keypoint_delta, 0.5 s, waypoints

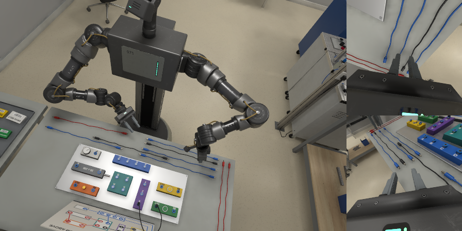R -56 1095 602, 65 50 -57, -66 0 -75, 39. L 332 1095 436, 18 97 -13, 7 12 99, 22. Base. Camera 1986, 13 83 54, 99 -16 0

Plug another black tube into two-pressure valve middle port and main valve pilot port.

R500500500500500500500500500 L565530506579470503565479504 B500500500
